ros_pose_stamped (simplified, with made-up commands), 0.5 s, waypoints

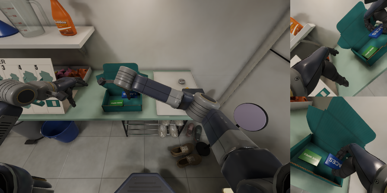R 543 87 97, 4 0 -100, 100 3 4, 38, tips 15 13 124, 23 66 125, 7 66 124, -10 41 61, -21 40 55. L 488 323 145, 23 -5 -97, -95 20 -24, 96, tips 15 13 123, 23 -106 124, 6 -106 125, -10 -40 66, -21 -39 60. Base. Head 0 49. Camera 111 2 559, 66 0 -75, 0 -100 0
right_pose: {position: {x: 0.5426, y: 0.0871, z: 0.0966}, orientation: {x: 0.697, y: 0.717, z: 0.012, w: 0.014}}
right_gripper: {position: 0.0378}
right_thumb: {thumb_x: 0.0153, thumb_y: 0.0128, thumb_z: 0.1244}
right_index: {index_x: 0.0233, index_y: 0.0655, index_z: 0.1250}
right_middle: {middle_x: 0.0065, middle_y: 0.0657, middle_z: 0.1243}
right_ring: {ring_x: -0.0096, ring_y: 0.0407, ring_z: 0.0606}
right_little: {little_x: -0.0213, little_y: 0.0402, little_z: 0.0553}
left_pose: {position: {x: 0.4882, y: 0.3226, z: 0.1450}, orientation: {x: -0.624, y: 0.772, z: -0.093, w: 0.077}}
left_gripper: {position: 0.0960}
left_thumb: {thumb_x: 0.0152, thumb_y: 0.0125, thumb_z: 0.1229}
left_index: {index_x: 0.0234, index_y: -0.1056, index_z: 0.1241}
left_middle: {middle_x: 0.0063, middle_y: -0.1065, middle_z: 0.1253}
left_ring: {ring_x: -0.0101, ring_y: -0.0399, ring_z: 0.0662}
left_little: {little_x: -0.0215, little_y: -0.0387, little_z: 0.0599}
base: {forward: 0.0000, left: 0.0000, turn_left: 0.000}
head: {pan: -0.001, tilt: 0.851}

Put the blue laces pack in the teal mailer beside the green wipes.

right_pose: {position: {x: 0.5410, y: 0.0842, z: 0.0706}, orientation: {x: 0.692, y: 0.722, z: 0.011, w: 0.012}}
right_gripper: {position: 0.0228}
right_thumb: {thumb_x: 0.0150, thumb_y: 0.0191, thumb_z: 0.1238}
right_index: {index_x: 0.0233, index_y: 0.0624, index_z: 0.1241}
right_middle: {middle_x: 0.0063, middle_y: 0.0621, middle_z: 0.1230}
right_ring: {ring_x: -0.0096, ring_y: 0.0417, ring_z: 0.0576}
right_little: {little_x: -0.0211, little_y: 0.0407, little_z: 0.0529}
left_pose: {position: {x: 0.4884, y: 0.3223, z: 0.1449}, orientation: {x: -0.626, y: 0.770, z: -0.094, w: 0.077}}
left_thumb: {thumb_x: 0.0151, thumb_y: 0.0126, thumb_z: 0.1232}
left_index: {index_x: 0.0235, index_y: -0.1060, index_z: 0.1237}
left_middle: {middle_x: 0.0065, middle_y: -0.1068, middle_z: 0.1250}
left_ring: {ring_x: -0.0101, ring_y: -0.0399, ring_z: 0.0656}
left_little: {little_x: -0.0212, little_y: -0.0387, little_z: 0.0597}
base: {forward: -0.0002, left: 0.0002, turn_left: 0.000}
